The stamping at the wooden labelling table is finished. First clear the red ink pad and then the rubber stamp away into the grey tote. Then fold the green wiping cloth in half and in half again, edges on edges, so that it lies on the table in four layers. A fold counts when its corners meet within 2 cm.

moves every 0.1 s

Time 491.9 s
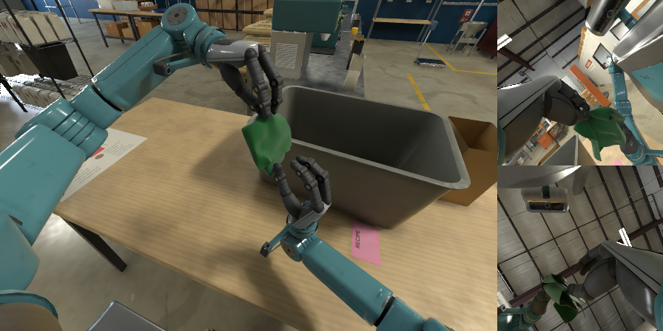C542 R517562316451426545554433449031t515524624i521570625m504570625e569600255 L508540328548577458441564550000t515460625i524448626m504449625e422551325 E522542

R494503505
R495502504
R497501503
hold
hold
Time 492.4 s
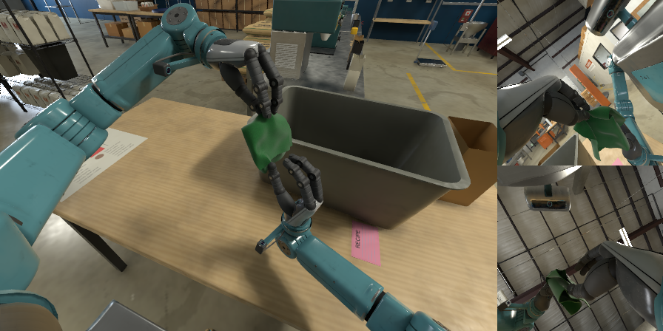C542 R515563318451426546554433449031t515524624i521570625m504570625e566600256 L508540328548577458441564550000t515460625i524448626m504449625e422551325 E522542

hold
R498501502e499495505
R495502504e496493508
R494500506e494493509
R494499506e495494508
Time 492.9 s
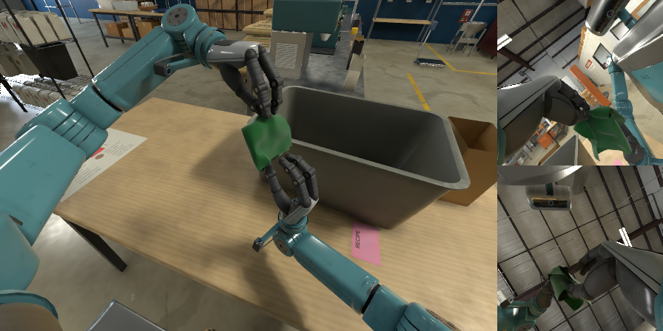C542 R514564320451426545554433449031t515524624i521570625m504570625e565597259 L508541328548577458441564550000t515460625i524448626m504449625e422551325 E522542

R495495504e498494507
R496493503e500494506
R497493503e501494506
R498494502e502496505
R499495502e502496505
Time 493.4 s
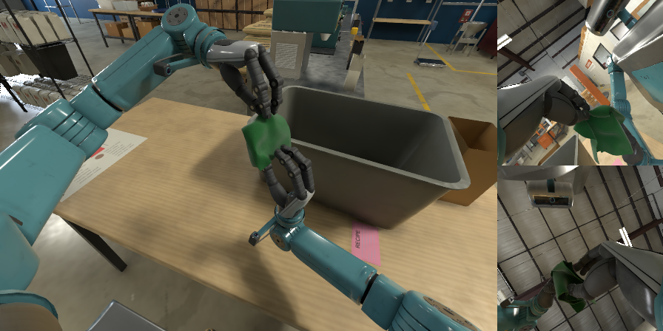C542 R512561321451426546554433449031t515524624i521570625m504570625e565594262 L508541328548577458441564550000t515460625i524448626m504449625e422551325 E522542

R499497501e502495504
R499498501e500497503
Re500499501
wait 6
Rt500503500i500498500m500498500
Rt500505500i500496500m500496500
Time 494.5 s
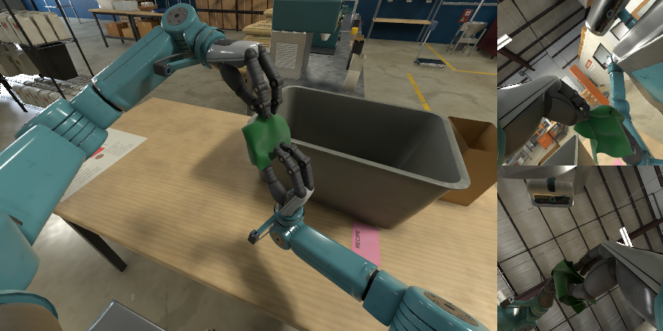C542 R511560322451426546554433449030t515524624i521569625m504569625e565593263 L508541328548577458441564550000t515460625i524448626m504449625e422551325 E522542

Rm500496500
Rt500504500i500496500m500496500
Rt500504500i500496500m500496500
Ri500496500m500496500
Rt500504500i500496500m500496500
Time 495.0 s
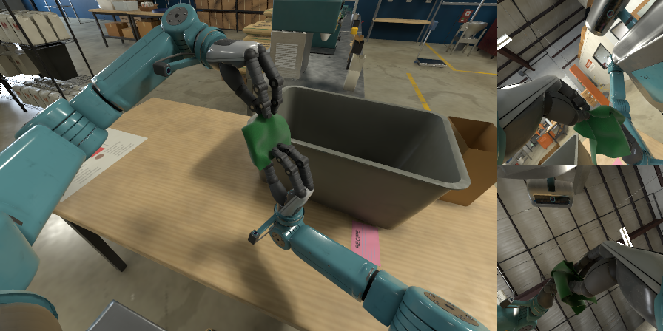C542 R511560322451426546554433449017t516531624i521563625m504563625e565593263 L508541328548577458441564550000t515460625i524448626m504449625e422551325 E522542

Rt500504500i500496500m500496500
Ri500496500m500496500
Rt499504500i500496500m500495500
Rt499504500i500496500m500495500
Rt500504500i500496500m500495500
